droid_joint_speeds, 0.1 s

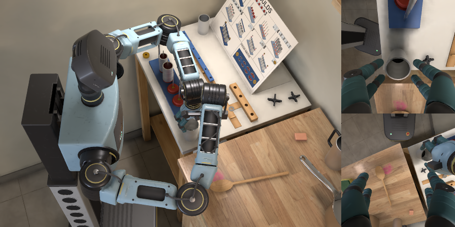R joints 85 17 -65 100 89 -114 -8, 411 -18 251, 0 0 -100, 0 100 0, 112, tips 19 -66 131, 19 66 131, -19 66 131, -19 -66 131. L joints 69 43 -78 124 -104 97 100, 368 111 97, 0 0 -100, 93 36 0, 57, tips 18 37 131, 19 -36 131, -19 -36 131, -19 36 131. Torso joints 756. Base. Camera 271 -752 1550, 1 53 -85, 100 -1 0

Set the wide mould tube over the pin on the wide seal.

[0.00, 0.00, 0.00, 0.00, 0.00, 0.00, 0.00, 0.00, 0.000, 0.000, 0.000, 0.000, 0.000, 0.000, 0.000, 0.000, 0.000, 0.000, 0.000, 0.000, -0.08, 0.01, -0.07, -0.04, -0.12, -0.09, -0.03, 0.49, 0.000, 0.000, 0.000, 0.000, 0.000, 0.000, 0.000, 0.000, 0.000, 0.000, 0.000, 0.000, 0.000, 0.000, 0.000, 0.00]
